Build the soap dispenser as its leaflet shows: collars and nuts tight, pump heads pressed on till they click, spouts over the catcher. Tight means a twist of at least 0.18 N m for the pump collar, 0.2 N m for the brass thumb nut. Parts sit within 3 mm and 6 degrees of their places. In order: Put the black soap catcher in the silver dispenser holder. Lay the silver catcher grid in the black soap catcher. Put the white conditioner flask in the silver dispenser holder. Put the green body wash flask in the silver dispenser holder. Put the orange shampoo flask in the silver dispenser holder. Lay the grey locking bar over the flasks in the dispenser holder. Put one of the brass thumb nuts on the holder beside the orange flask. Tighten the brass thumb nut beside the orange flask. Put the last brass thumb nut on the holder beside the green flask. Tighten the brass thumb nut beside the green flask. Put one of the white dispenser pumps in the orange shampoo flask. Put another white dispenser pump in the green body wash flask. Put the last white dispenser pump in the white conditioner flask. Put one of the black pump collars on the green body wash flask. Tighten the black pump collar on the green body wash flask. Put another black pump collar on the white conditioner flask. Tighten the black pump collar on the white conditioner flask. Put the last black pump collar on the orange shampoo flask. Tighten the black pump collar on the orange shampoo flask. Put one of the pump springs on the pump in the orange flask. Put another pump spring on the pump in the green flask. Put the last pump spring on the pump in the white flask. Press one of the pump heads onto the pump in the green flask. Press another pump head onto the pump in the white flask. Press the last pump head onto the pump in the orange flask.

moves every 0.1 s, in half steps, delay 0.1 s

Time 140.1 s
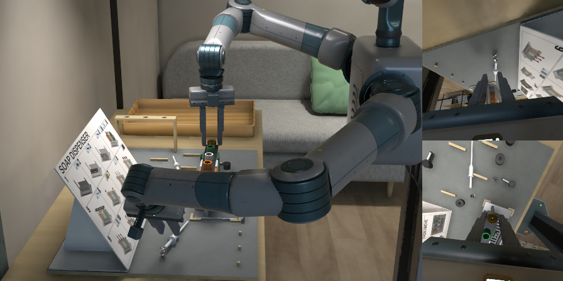C522 R495672677500600500597500524037e521588756 L470687574514576563402500522027e538622497

R502498501500354500500
R502498501500354500500e497518503
R501500502500352500500
R501498502500352500500
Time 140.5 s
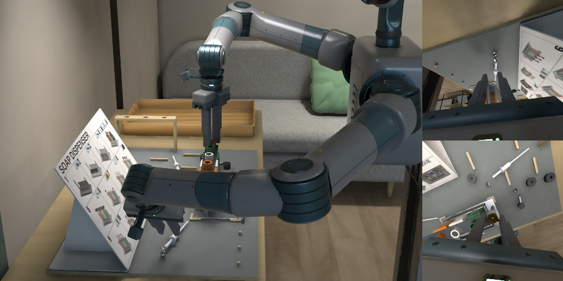C522 R495672677500600500548500588037e520592757 L470687574514576563402500522027e538622497

R501498502500354500500e498516501
R504500501500354500500
R502498501500354500500
R504498501500354500500e496516499
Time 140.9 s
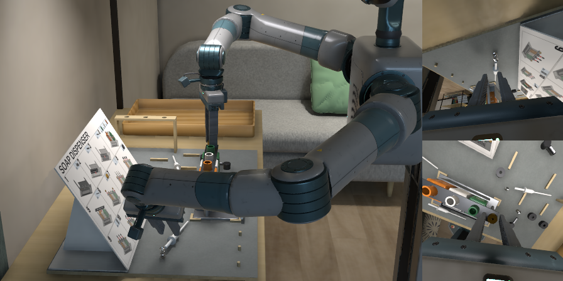C522 R495672677500600500468500595037e520594758 L470687574514576563402500522027e538622497

R501498502500358500500
R501500502500394500500
R502500501500440500464
hold
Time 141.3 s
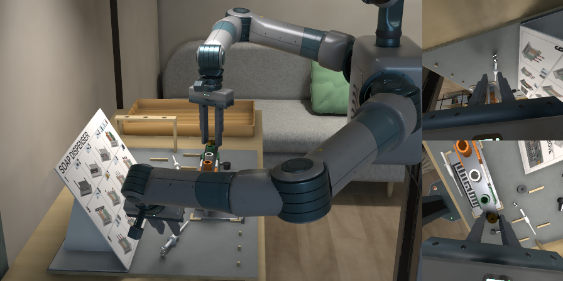C522 R495672677500600500412501547031e520597758 L470687574514576563402500522027e538621497

hold
R501498502
R501498502499504502500
R501498502499542502500e501492498
R501498502500588500500
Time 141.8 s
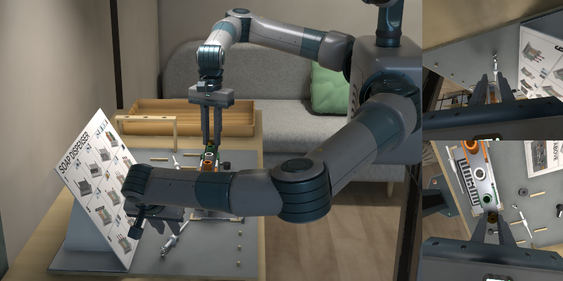C522 R495672677500600500411501545026e520597758 L470687574514576563402500522027e538622497

R501498502500626500500
R501498502500642500500e500484494
R501498502502646501500
R501498502502648501500
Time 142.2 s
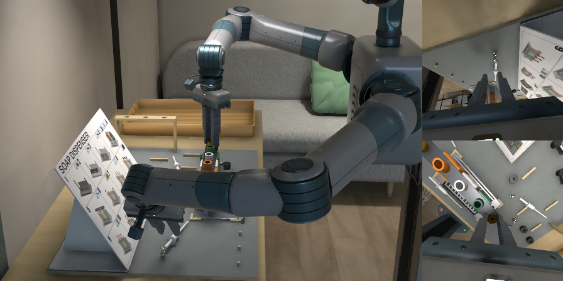C522 R495672677500600500450501587026e520595758 L470687574514576563402500522027e538622497

R503498503502650501500
R504498501500650500500e500486494
R504498501500650500500
R504498501500648500500
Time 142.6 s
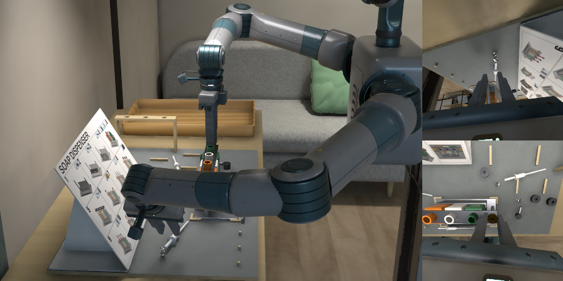C522 R495672677500600500541500591026e521592757 L470687574514576563402500522027e538622497

R502498501500648500500e500484494
R502498501500650500500
R502498501500650500500
R502498501500650500500e499480489
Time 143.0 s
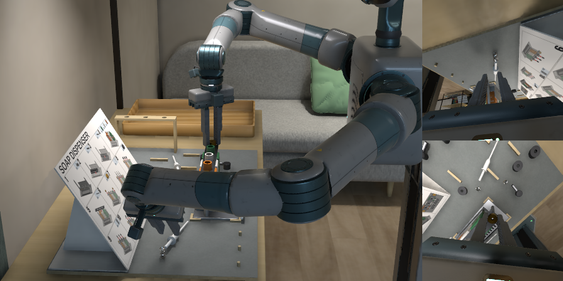C522 R495672677500600500592500540026e521590757 L470687574514576563402500522027e538622497

R502498501500650500500
R502498501500650500500
R502498501500650500500e500482492
R502498501500648500500
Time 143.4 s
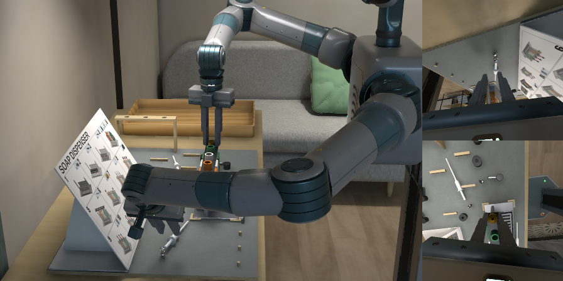C522 R495672677500600500591500458026e521586756 L470687574514576563402500522027e538622497

R502498501500648500500
R502498501500648500500e500482492
R502498501500650500500
R502498501500650500500e502474488
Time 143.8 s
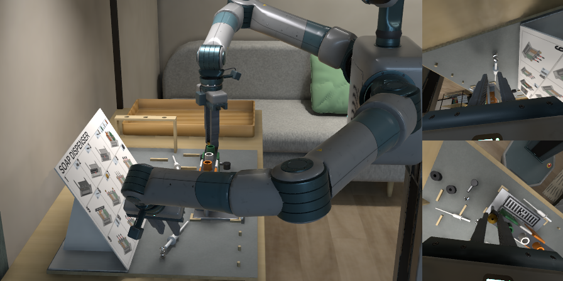C522 R495672677500600500529500404026e521583755 L470687574514576563402500522027e538622497

R501498502500650500500
R501498502500650500500
R501498502500650500500e503476490
R501498502500650500500
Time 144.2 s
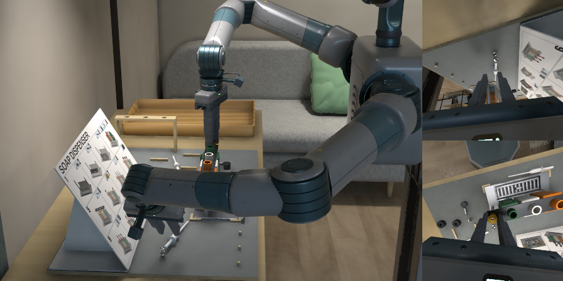C522 R495672677500600500448500415026e522579753 L470687574514576563402500522027e538622497

R501498502500648500500
R501498502500620500500e502478488
R501498502500574500500
hold
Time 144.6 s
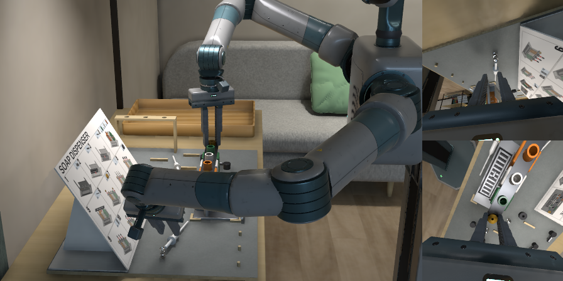C522 R495672677500600500402500479026e523575752 L470687574514576563402500522027e538621497

hold
hold
hold
R503498503500500500515
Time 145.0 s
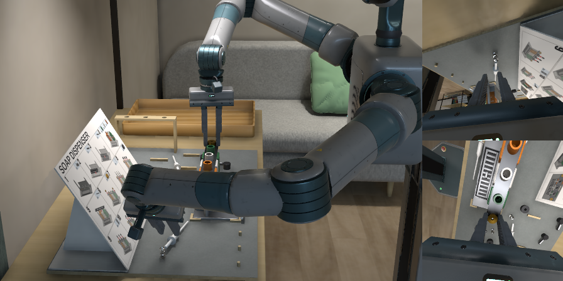C522 R495672677500600500400500494026e523574751 L470687574514576563402500522027e538621497

R503498503500500500510
hold
hold
R502500501500488500500
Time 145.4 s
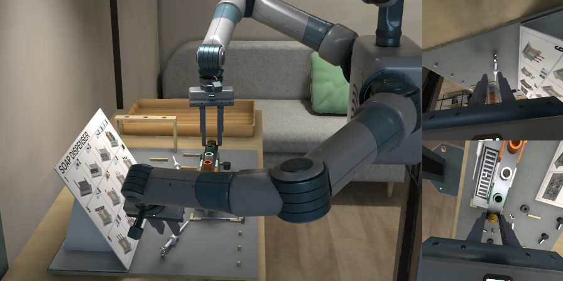C522 R495672677500600500400500494036e523574751 L470687574514576563402500522027e538621497

R502500501500446500500
R502500501500400500500
R501498502500366500500e495528511
R501498502499352502500
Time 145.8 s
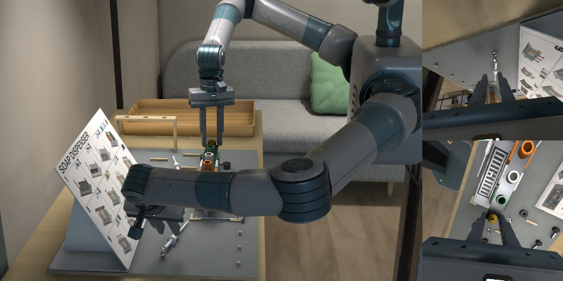C522 R495672677501600500404501471036e522575752 L470687574514576563402500522027e538621497

R503498503500350500500
R504498501500350500500e495526509
R502498501500350500500
R502498501498348499500
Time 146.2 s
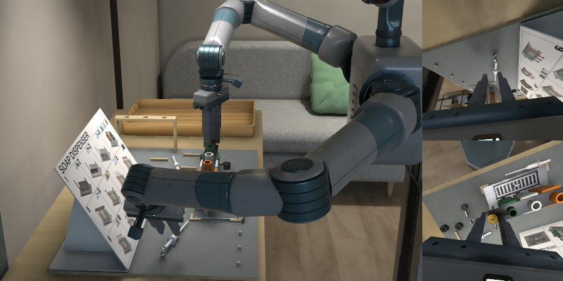C522 R495672677500600501458501409036e522580754 L470687574514576563402500522027e538621497

R501498502498348499500e496526507
R501500502500350500500
R501500502500352500500
R502498501500352500500e495522503
